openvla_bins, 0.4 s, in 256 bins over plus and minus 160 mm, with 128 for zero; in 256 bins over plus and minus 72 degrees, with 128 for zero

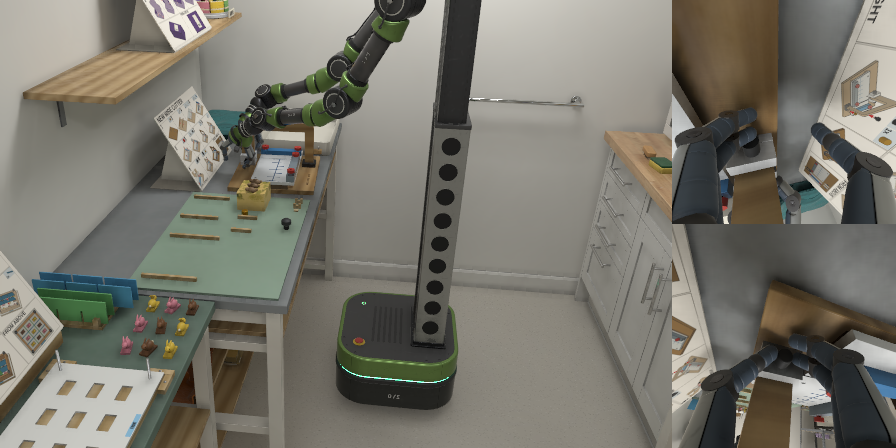R -341 -287 2498, 1 100 -2, 92 0 39, 13, tips 0 -15 145, 12 14 146, -12 15 147. L -379 -241 2394, -25 68 69, -95 -30 -5, 59, tips 0 39 145, 12 -37 147, -12 -38 146. Base. Camera 949, 3 -89 -46

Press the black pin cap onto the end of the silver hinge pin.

128 127 128 128 128 128 31 128 125 128 128 130 128 128 131 128 128 128 128 128 128 128 120 128 128 128 128 128 128 128 128 128 128 128 128
